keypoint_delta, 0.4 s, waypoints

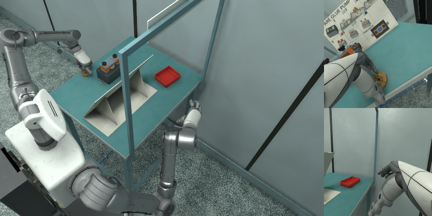R 164 1055 770, -21 70 68, 61 -45 65, 104, tips 9 -10 133, 25 112 135, 7 113 135, -11 113 131. L -418 1210 1161, 0 100 0, -79 0 62, 28, tips 15 -20 122, 17 -80 123, 7 -47 72, -11 -45 64. Base. Camera 1220, 4 80 60, 100 -5 0

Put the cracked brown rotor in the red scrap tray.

R500500500t500500500i500500500r500500500 L500493500511500491488500510t501485497i502515496m500499497r500499498 B500500500
